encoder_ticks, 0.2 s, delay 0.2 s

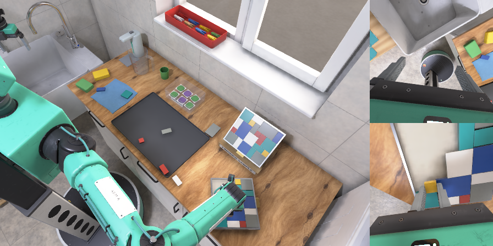R joints 60 112 -92 97 -82 59 -48, 259 -742 44, 0 0 -100, 52 -86 0, 25. L joints 104 98 -79 123 -77 112 -116, 348 506 304, 0 0 -100, 59 -80 0, 110. Torso joints 696. Base. Camera -38 -731 1065, 48 29 -83, 52 -85 0
2730,3318,1002,3152,1118,2718,1499,25,3232,3161,1148,3451,1169,3319,731,110,696,0,0,2048

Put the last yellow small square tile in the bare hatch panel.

2729,3317,1002,3155,1116,2716,1503,20,3232,3161,1148,3451,1169,3319,731,110,696,0,0,2048
